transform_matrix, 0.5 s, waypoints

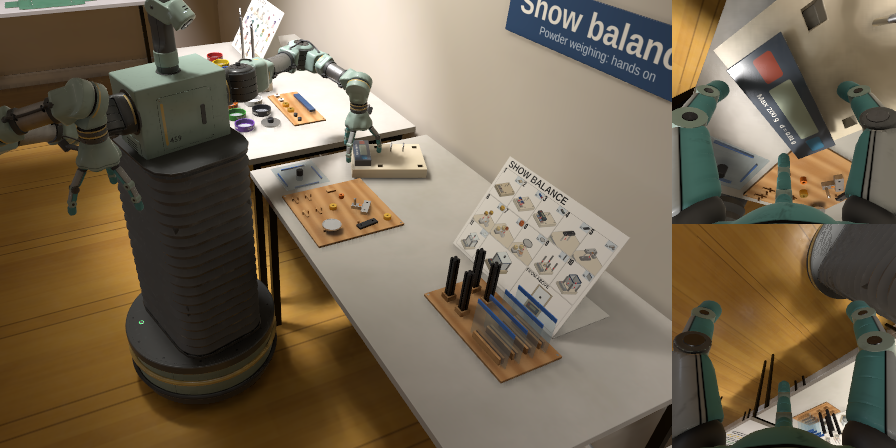R 339 -328 305, 0 0 -100, 0 100 0, 142, tips 0 -82 147, 71 41 147, -71 41 147. L 176 598 59, 2 2 -100, 61 79 3, 131, tips 0 72 147, 64 -37 147, -64 -37 147. Base. Camera 1520 -662 1029, -62 54 -58, 64 77 2
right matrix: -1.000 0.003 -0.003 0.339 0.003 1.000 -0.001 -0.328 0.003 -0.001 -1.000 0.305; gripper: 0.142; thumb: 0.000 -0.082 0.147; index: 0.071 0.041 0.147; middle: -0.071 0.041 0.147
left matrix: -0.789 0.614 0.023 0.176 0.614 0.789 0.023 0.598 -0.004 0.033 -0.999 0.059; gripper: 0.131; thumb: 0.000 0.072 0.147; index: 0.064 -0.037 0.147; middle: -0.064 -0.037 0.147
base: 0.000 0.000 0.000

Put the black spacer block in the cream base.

right matrix: -1.000 0.003 -0.003 0.339 0.003 1.000 0.000 -0.328 0.003 0.000 -1.000 0.305
left matrix: -0.722 0.692 0.017 0.229 0.692 0.722 0.016 0.521 -0.001 0.023 -1.000 0.072; gripper: 0.097; thumb: 0.000 0.060 0.146; index: 0.045 -0.026 0.146; middle: -0.046 -0.026 0.147
